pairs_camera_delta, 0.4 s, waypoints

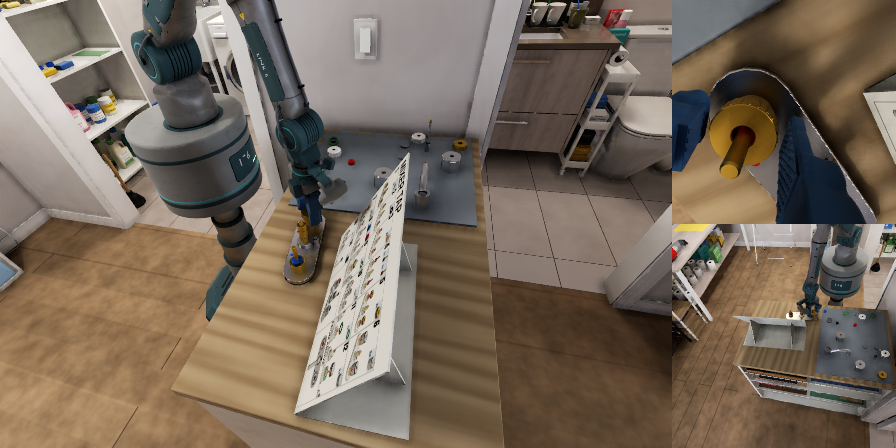R -54 -13 831, 8 71 70, 51 57 -64, 54. Base. Camera 615, -8 -71 -70

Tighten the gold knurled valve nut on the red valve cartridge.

position x=+9 y=-7 z=+5 rotation rx=-1.8 ry=-18.6 rz=-18.4
